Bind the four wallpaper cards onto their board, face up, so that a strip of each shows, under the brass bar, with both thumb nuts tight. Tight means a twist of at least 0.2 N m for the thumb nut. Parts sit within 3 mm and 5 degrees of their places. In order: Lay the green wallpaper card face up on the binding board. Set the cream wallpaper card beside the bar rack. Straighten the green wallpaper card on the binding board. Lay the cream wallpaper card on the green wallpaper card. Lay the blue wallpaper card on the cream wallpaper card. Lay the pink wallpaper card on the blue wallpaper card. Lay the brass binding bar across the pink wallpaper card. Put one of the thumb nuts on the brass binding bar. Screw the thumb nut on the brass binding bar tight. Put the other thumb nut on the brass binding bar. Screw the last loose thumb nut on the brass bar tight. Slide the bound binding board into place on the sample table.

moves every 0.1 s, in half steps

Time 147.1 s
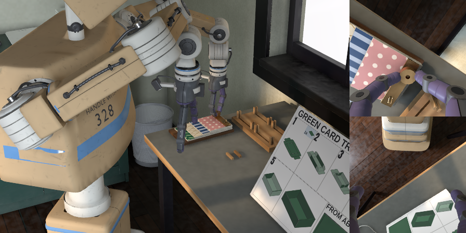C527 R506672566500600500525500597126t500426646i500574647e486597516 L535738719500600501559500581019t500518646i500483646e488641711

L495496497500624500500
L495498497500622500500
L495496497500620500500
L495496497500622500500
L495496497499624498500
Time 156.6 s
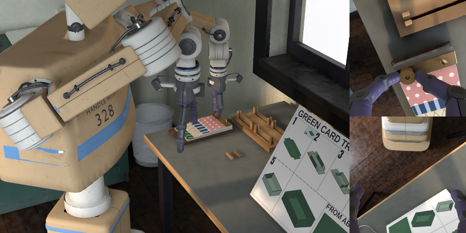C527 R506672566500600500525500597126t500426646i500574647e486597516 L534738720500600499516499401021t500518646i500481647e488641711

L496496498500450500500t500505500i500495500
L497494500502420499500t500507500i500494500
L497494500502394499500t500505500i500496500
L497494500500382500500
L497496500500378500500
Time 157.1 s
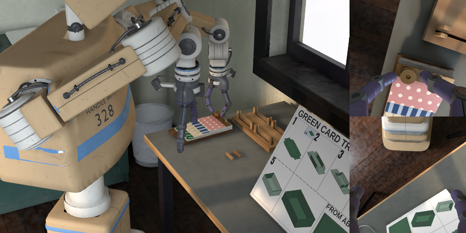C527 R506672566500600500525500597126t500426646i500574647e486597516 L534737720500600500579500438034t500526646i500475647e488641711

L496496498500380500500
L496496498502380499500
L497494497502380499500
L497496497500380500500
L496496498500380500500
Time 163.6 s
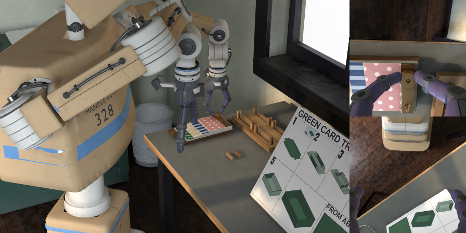C527 R506672566500600500525500597126t500426646i500574647e486597516 L534738719500600501587500549017t500517645i500484646e488642711

L497496497t500503500i500497500
Lt500504500i500496500
Lt500510500i500490500
Lt500510500i500490500
Lt500505500i500493500
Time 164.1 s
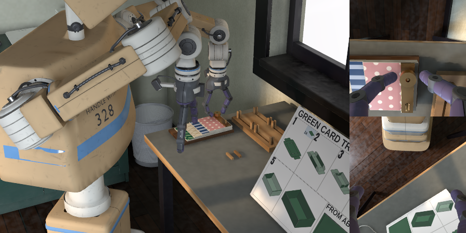C527 R506672566500600500525500597126t500426646i500574647e486597516 L534738719500600500587500548037t500528646i500475646e488642711

L496496498
hold
hold
L497494497
L497492497
hold
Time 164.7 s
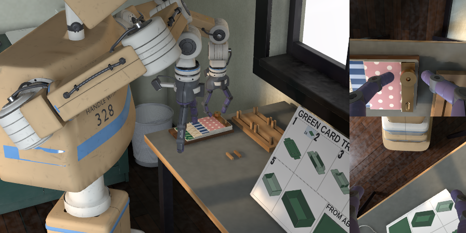C527 R506672566500600500525500597126t500426646i500574647e486597516 L534738719500600500587500548040t500528646i500472646e488642711

hold
hold
L497496497502478499500t500496500i500504500
L499498496502458499500
L499498496499466498500t500496500i500504500
Lt500496500i500504500
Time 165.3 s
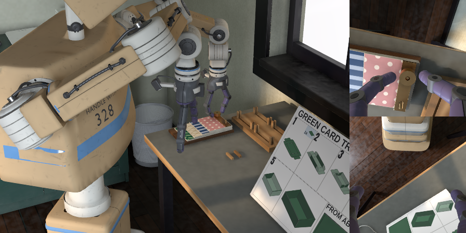C527 R506672566500600500525500597126t500426646i500574647e486597516 L534738718500600501576500565033t500525646i500475646e488642711

L496496498500498500500t500496500i500504500
Lt500496500i500504500
Lt500496500i500504500
Lt500496501i500504501
Lt500501500i500504500
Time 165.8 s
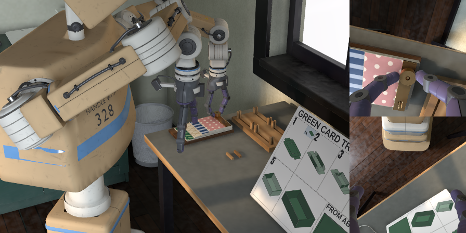C527 R506672566500600500525500597126t500426646i500574647e486597516 L534738719500600501576500565022t500519646i500481647e488642711

L497496497500502500500t500498499i500503499
L499500498500520500500t500490496i500514494
L499502498500540500500t500481492i500525488
L497500497500548500500t500477489i500532483
L497500497500544500500t500475488i500535481
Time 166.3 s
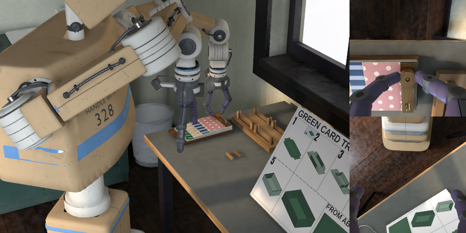C527 R506672566500600500525500597126t500426646i500574647e486597516 L534739719500600501590500543017t500517645i500484645e488642711

L498498494499528498500
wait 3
Lt500488495i500518493
L496496498t500501500i500501500
Lt500502500i500498500
Lt500503500i500496500
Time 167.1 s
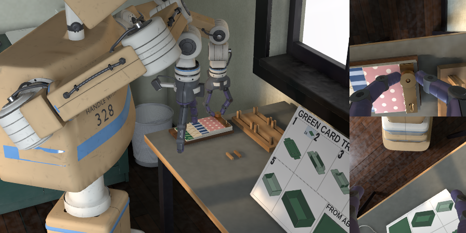C527 R506672566500600500525500597126t500426646i500574647e486597516 L534739718500600500593500536020t500519645i500482646e488642711

Lt500507500i500492500
L497496497t500509501i500491501
hold
Lt500503501
hold
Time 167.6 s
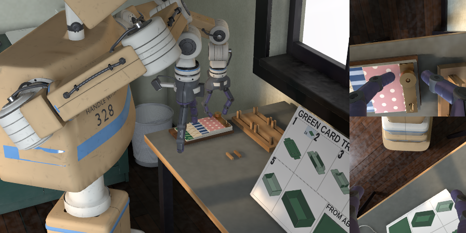C527 R506672566500600500525500597126t500426646i500574647e486597516 L534739718500600500593500536039t500528646i500473646e488642711

L497494500
L497492500
hold
L496494498
hold
hold
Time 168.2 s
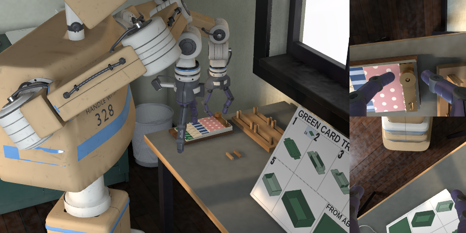C527 R506672566500600500525500597126t500426646i500574647e486597516 L534738719500600500593500536039t500528646i500473646e488642711

hold
L498498494502476499500t500494500i500505500
L499498493503454500500
L499496493500464500500t500494500
Lt500494500i500505500
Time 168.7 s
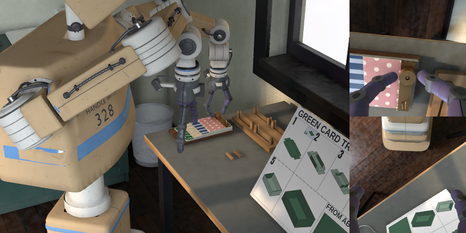C527 R506672566500600500525500597126t500426646i500574647e486597516 L535738718500600500583500555028t500522646i500477646e488642711

L496496498500498500500t500495500i500504500
Lt500494500i500505500
Lt500499500i500505500
Lt500497499i500504499
L497498497500502500500t500491496i500511496
L497500497500512500500t500482492i500522490
L497502497500522500500t500474487i500534481
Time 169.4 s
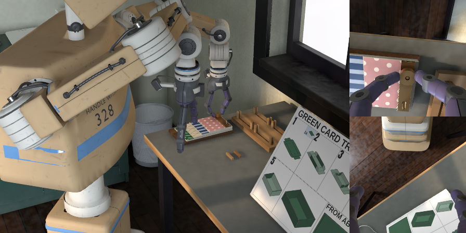C527 R506672566500600500525500597126t500426646i500574647e486597516 L535738718500600501585500553019t500517646i500482646e488642711

L497500497500526500500t500474486i500536480
L497498497500524500500t500474487
L498498494500516500500
Li500531482
Lt500479490i500528485
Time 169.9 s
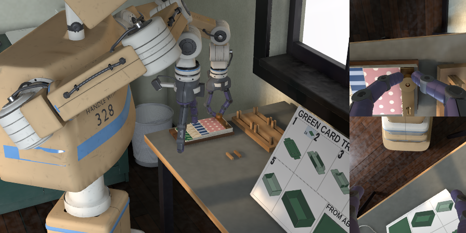C527 R506672566500600500525500597126t500426646i500574647e486597516 L535739718500600501592500539011t500513644i500486644e489643711

Lt500477488i500531482
Lt500482492i500525488
L496496498t500494498i500509497
L496494498t500501500i500499500
L496494498t500503500i500497500
L496492498t500504500i500496500
Lt500511500i500489501
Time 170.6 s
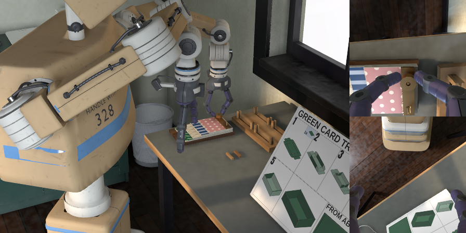C527 R506672566500600500525500597126t500426646i500574647e486597516 L535738718500600501592500538020t500518645i500482645e489642711

Lt500511500
Lt500508501
hold
hold
L500496494500494497500
